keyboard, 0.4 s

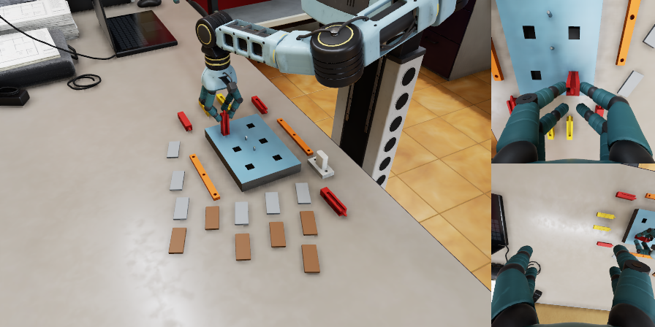R -211 367 1138, 0 100 0, 58 0 -82, 112, tips 19 -66 131, 19 66 131, -19 66 131, -19 -66 131. L -75 592 881, 0 100 0, -90 0 -43, 15, tips 18 15 131, 19 -16 131, -19 -14 130, -19 13 131. Camera 680, -1 66 75, 100 2 0

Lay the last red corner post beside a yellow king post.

L> r39 w8 i1 j1 x15 thumb 0 -9 -3 index 0 12 -5 middle 0 12 -5 ring 0 -11 -5
